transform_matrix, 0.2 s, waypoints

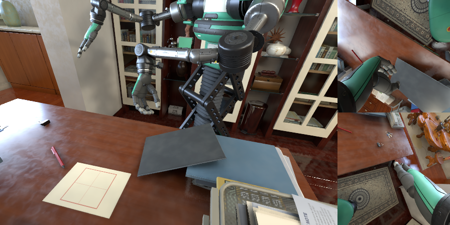R 514 -306 280, -33 5 -94, 93 -17 -34, 30, tips 55 104 75, 27 144 96, 5 153 102, -18 145 97, -39 119 90. L 416 139 141, -12 82 -56, -49 44 75, 26, tips 15 -28 124, 21 -68 125, 4 -70 125, -12 -72 122, -27 -73 109. Camera 658 632 446, -46 -73 -51, -86 51 5
right matrix: 0.174 0.927 -0.333 0.514 0.985 -0.167 0.050 -0.306 -0.009 -0.337 -0.941 0.280; gripper: 0.030; thumb: 0.055 0.104 0.075; index: 0.027 0.144 0.096; middle: 0.005 0.153 0.102; ring: -0.018 0.145 0.097; little: -0.039 0.119 0.090
left matrix: -0.864 -0.489 -0.121 0.416 -0.364 0.438 0.822 0.139 -0.349 0.754 -0.556 0.141; gripper: 0.026; thumb: 0.015 -0.028 0.124; index: 0.021 -0.068 0.125; middle: 0.004 -0.070 0.125; ring: -0.012 -0.072 0.122; little: -0.027 -0.073 0.109

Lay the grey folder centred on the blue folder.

right matrix: 0.175 0.924 -0.340 0.514 0.984 -0.168 0.049 -0.306 -0.012 -0.343 -0.939 0.280; gripper: 0.029; index: 0.027 0.143 0.097; middle: 0.005 0.153 0.103; ring: -0.018 0.145 0.098; little: -0.040 0.122 0.085
left matrix: -0.970 -0.237 -0.060 0.377 -0.163 0.446 0.880 0.141 -0.182 0.863 -0.471 0.133; gripper: 0.033; thumb: 0.015 -0.023 0.124; index: 0.021 -0.071 0.125
